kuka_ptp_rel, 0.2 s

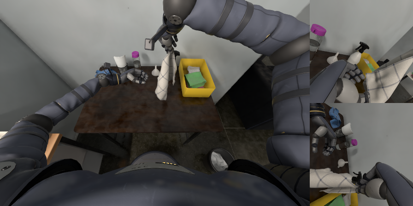R joints 100 26 -79 106 59 -93 30, 556 -67 1045, 26 -44 -86, 81 59 -5, 0, tips 15 43 126, 23 52 126, 4 48 126, -13 47 121, -28 49 109. L joints 44 44 -57 89 130 -33 6, 558 60 869, -27 -93 -27, -96 28 0, 32, tips 15 -23 124, 21 -70 125, 4 -70 126, -12 -71 122, -28 -73 110. Torso joints 602. Base. Head 0 57. Camera 120 0 1299, 54 0 -84, 0 -100 0

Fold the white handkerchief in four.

R: PTP_REL {A1 -1.77, A2 1.72, A3 2.15, A4 0.85, A5 0.36, A6 2.92, A7 -6.10}
L: PTP_REL {A1 -0.07, A2 0.12, A3 -0.07, A4 0.29, A5 -0.07, A6 0.19, A7 0.11}
L: GRIP(32.0)
